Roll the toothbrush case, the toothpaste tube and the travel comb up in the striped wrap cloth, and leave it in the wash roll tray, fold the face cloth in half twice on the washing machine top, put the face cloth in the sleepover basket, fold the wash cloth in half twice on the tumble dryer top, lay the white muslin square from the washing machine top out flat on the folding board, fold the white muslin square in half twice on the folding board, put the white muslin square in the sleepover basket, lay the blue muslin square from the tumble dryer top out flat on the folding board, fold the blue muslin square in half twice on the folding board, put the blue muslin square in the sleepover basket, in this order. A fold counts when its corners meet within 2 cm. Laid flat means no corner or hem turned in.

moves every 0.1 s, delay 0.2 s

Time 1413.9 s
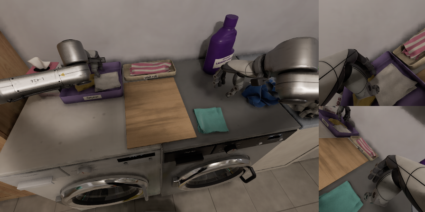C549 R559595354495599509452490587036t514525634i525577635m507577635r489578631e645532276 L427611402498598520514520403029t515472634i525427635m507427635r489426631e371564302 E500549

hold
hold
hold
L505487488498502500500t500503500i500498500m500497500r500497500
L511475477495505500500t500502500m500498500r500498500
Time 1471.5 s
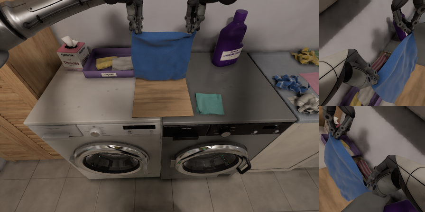C549 R532562401497600506455493589000t519551631i525559635m506556634r489554632e598490306 L479562402503600505458506410000t518453635i527447635m507448636r489448632e398540324 E500549

R501503532504500502500t500510496e487520519 L499503532505499498500t502480492
R501503531505501502500t500510496e486520519 L499504531505499498500t502480492
R501504531505501502500t500510496e485522519 L499504531505499498500t502480491
R501505532505501502500t500510496 L499504532505499498500t502480491
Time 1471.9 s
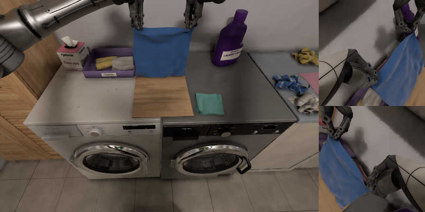C549 R532564416494599511455488589000t519551631i525559635m506556634r489554632e594496313 L479564416505599510459511410000t518452635i527447635m507448636r489448632e404542326 E500549

R501505533505501502500t500510496 L500504533505499499500t502480492
R501505533505501502500t500510495 L500505533505499499500t502480492
R501504531505501502500t500510495 L500505531505499498500t502480492
R501502519t500510495 L500503520504499499500t502480492
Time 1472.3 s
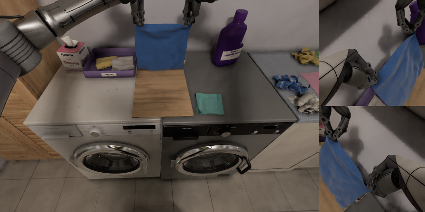C549 R533566430492598517457482588000t519551631i525559635m506556634r489554632e588505320 L479566430507599516460517410000t518453634i527447635m507449636r489448632e412544329 E500549

R500499506t500510496 Lt502480492
R499497498t500510496 L500497498t502480492
Rt500510496 L499497497t502480492
Rt500510496 Lt502480492
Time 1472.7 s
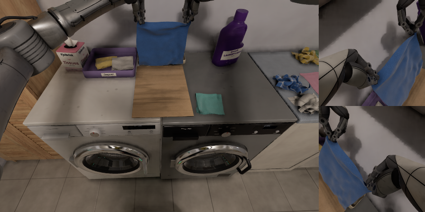C549 R533567438490598519458478588000t519551631i525559635m506556634r489554632e584513324 L479568438508598519461521410000t518453635i527447635m507449636r489448632e419544331 E500549

Rt500510496 Lt502480492
Rt500510495 Lt502480492
R500500498t500510495 L500499499t502480492
Rt500510495 Lt502480492
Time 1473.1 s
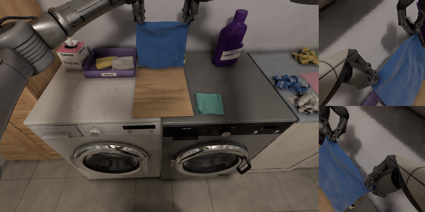C549 R533567438491598520458478588000t519551631i525559635m506556634r489554632e584513324 L479568438508598520461521410000t518453635i527447635m507449636r489448632e419545331 E500549

Rt500510496 Lt502480492
Rt500510496 Lt502480492
Rt500510496 Lt502480492
Rt500510496 Lt502480491
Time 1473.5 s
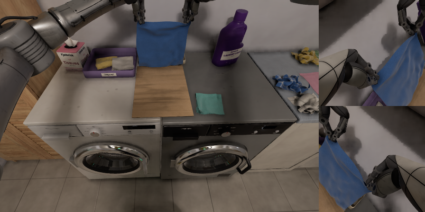C549 R533567438491598520458478588000t519551631i525559635m506556634r489554632e584513324 L479567438508598520461521410000t518452635i527447635m507449636r489448632e419545331 E500549

R499501497t500510496 L500501497t502480491
R499506495t500510495 L500507495t502480492
R499512493t500510495e498502501 L499513493500500499500t502480492
R499515492t500510495 L499515492t502480492
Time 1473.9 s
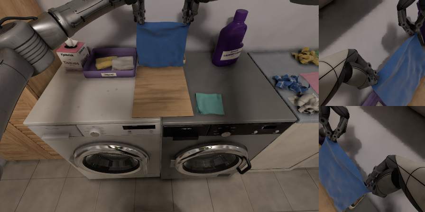C549 R533568438491597520458478588000t519551631i525559635m506556634r489554632e584513324 L479568438508598520461521410000t518453634i527447635m507449636r489448632e419545331 E500549

R498514491t500510496 L499514491t502480492
R500513488t500510496 L499512489t502480492
R500511486t500510496 L500510487t502480492
R499509485t500510496 L500509485t502480492
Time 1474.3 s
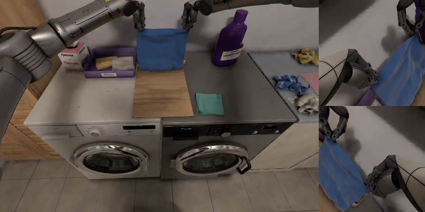C549 R532575435491598520458478588000t519551631i525559635m506556634r489554632e585512323 L478575435509598520462522410000t518453635i527447635m507449636r489448632e415550330 E500549

R499509484t500510496 L500509484t502480492e490506496
R499509484t500510496e508503498 L499509485t502480492
R499510483t500510495e513510499 L499509485t502480492
R500510483t500510495 L500509486t502480492
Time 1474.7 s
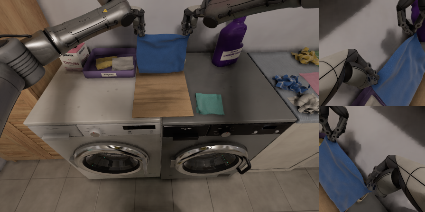C549 R532579430491597520458478588000t519551631i525559635m506556634r489554632e587509322 L478579429509598520462522410000t518452635i527447635m507449636r489448632e410553328 E500549

R500510484t500510495 L501509485500500500500t502480492
R500509484t500510496 L500509485t502480492
R499509483t500510496 L499508485t502480492
R500509484t500510496 L499509485t502480491
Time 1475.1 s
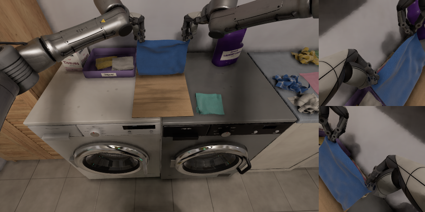C549 R532583424491597520458478588000t519551631i525559635m506556634r489554632e594512320 L478583424509598520462522410000t518452635i527447635m507449636r489448632e405556326 E500549

R499509484t500510496 L500508485t502480491
R500509484t500510496 L499508485t502480492
R499509485t500510496 L499508485t502480492
R500509485t500510495 L499508485t502480492
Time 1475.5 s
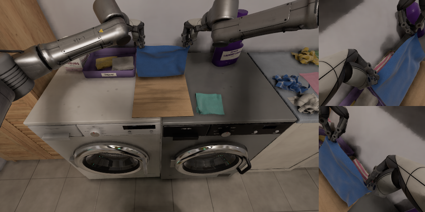C549 R532587418491597520458478588000t519551631i525559635m506556634r489554632e600516319 L478587418509598520462522410000t518453634i527447635m507449636r489448632e401560324 E500549

R499508484t500510495 L499509485t502480492
R500508484t500510495 L500508485t502480492
R500508485t500510496 L500508484t502480492
R499509485t500510496 L499507485t502480492
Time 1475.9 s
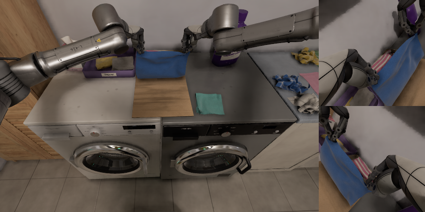C549 R532591412491597520458478588000t519551631i525559635m506556634r489554632e606520317 L478591412509598520462522410000t518453635i527447635m507449636r489448632e397563322 E500549

R499508486t500510496e502504500 L499507487t502480492
Rt500510496e499501501 L500504492t502480492
Rt500510496 Lt502480492
Rt500510495 Lt502480492
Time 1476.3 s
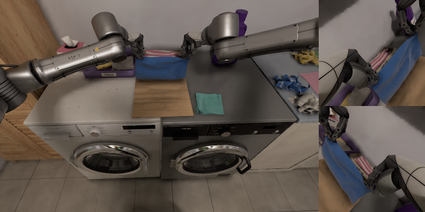C549 R532594406491597520458478588000t519551631i525559635m506556634r489554632e609523316 L478594407509598520462522410000t518452635i527447635m507449636r489448632e394566319 E500549

Rt500510495 Lt502480492
R500499498t500510495 L500499498t502480492
Rt500510496 Lt502480491
R500502494t500510496 L499502494t502480491
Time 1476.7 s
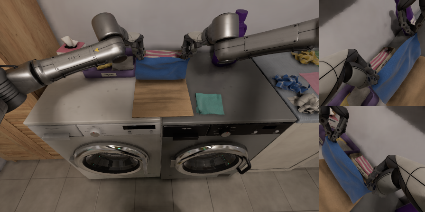C549 R532594406491598520458478588000t519551631i525559635m506556634r489554632e609523315 L478594407509598520462522410000t518452635i527447635m507449636r489448632e394567319 E500549

R500506489501501500500t500510496 L499506489501500499500t502480492
R501509486501501501500t500510496 L500509486t502480492
R501509485501500501500t500510496 L500509485501500500500t502480492
R501509485t500510496 L500509485501500500500t502480492e494507494
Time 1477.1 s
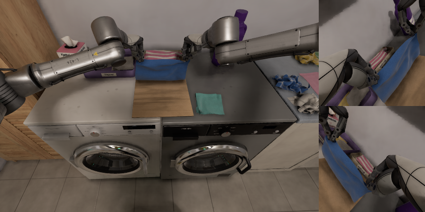C549 R532596404491597521458477588000t519551631i525559635m506556634r489554632e611524315 L477596404510597521462523410000t518453634i527447635m507449636r489448632e392568318 E500549

R500510485501500501500t500510495 L500509485502500499500t502480492
R500510485t500510495 L500510486t502480492
R501510485501500500500t500510495 L499511485501500500500t502480492
R501509485502500500500t500510496 L500509485501500500500t502480492
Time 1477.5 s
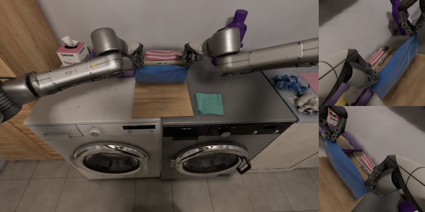C549 R532600398489597522459475588000t519551631i526559635m506556634r489554632e615530313 L478601398510597523462525411000t518453635i527447635m507449636r489448632e389572315 E500549

R501509485t500510496 L500509485t502480492
R501509485501500501500t500510496 L500509485501500500500t502480492
R501509485t500510496 L500510485t502480492
R500510486501500501500t500510496 L500510486501500499500t502480492
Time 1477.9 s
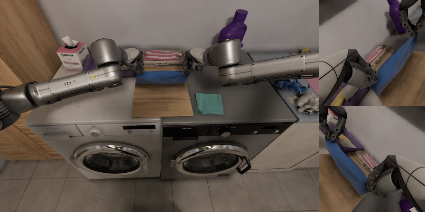C549 R533605392489596524459473587000t519551631i526559635m506556634r489554632e619535311 L478605392511596524462526411000t518452635i527447635m507449636r489448632e387576312 E500549

R500511486502500501500t500510496 L500510487502500499500t502480492
R500511486502500501500t500510495 L499511487502500499500t502480492
R500511487502499501500t500510495e503513497 L500511486502500499500t502480492
R500512487502499501500t500510495 L500511486502500499500t502480492
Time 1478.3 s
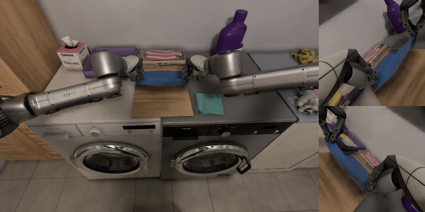C549 R533609387488596527460471587000t519551631i526559635m506556634r489554632e623541309 L478609387511596526463529412000t518452635i527447635m507449636r489448632e385582308 E500549

R500512486502500501500t500510496 L500511487502501499500t502480491
R500511486502500501500t500510496 L500511487502501499500t502480491
R500510487502500501500t500510496 L500511487502500499500t502480492e497511491
R501510487502500501500t500510496 L500511487502500499500t502480492e498511491
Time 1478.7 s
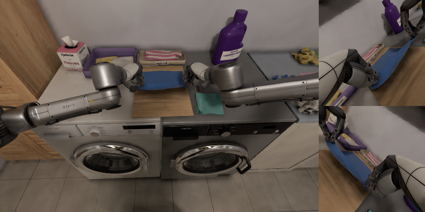C549 R533614381487595529460468586000t519551631i526559635m506556634r489554632e625547307 L478614382513595529462532413000t518452634i527447635m507449636r489448632e384587304 E500549

R501512487502500501500t500510496 L500512487502500499500t502480492e498512490
R500512487502500501500t500510495 L500512487502500499500t502480492
R500512487502500501500t500510495 L499512487503500499500t502480492
R500511488502500501500t500510495 L499512487t502480492
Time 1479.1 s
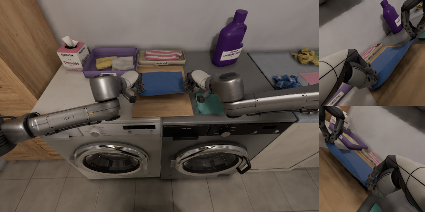C549 R533619377485593532460465585000t519551631i526559635m506556634r489554632e627553304 L478619377515594532463535414000t518453635i527447635m507449636r489448632e382592300 E500549

R500512487502500501500t500510496 L500512487502500499500t502480492
R500512487503500501500t500510496 L500512488503500499500t502480492
R499512487503500502500t500510496 L499512488503500499500t502480492
R499508491t500510496 L499508491t502480492
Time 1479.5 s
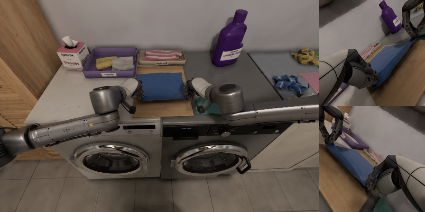C549 R533624372484592535461461583000t519551631i526559635m506556634r489554632e629560301 L478625372516592535464539415000t518453635i527447635m507449636r489448632e381598294 E500549

Rt500510496 L500503495t502480492
Rt500510495 Lt502480492
Rt500510495 Lt502480492
Rt500510495 Lt502480492
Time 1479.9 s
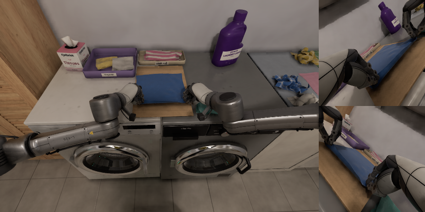C549 R533627369483591537461459583000t519551631i526559635m506556634r489554632e630565299 L478628369516591537464541416000t518453635i527447635m507449636r489448632e381603290 E500549

R500499498t500510496 Lt502480492
Rt500510496 Lt502480492
R500499498t500510496 L499498499t502480492
Rt500510496 Lt502480492
Rt500510496 Lt502480492
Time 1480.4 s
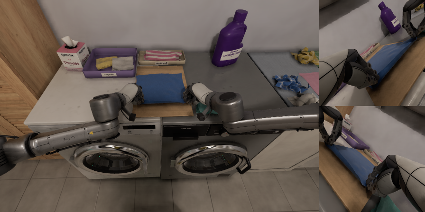C549 R533627369482591537461459583000t519551631i526559635m506556634r489554632e630565299 L478628369516591537464541416000t518453635i527447635m507449636r489448632e381603290 E500549

Rt500510495 Lt502480492
Rt500510495 Lt502480492
R500499499500501500500t500510495 L500499498501499500500t502480492
R501499498501504500500t500510496e497501503 L500500497501496500500t502480492
R501500497501506500500t500510496e496502504 L499500497501493500500t502480492
R501500496501508500500t500510496 L499500497501492500500t502480492
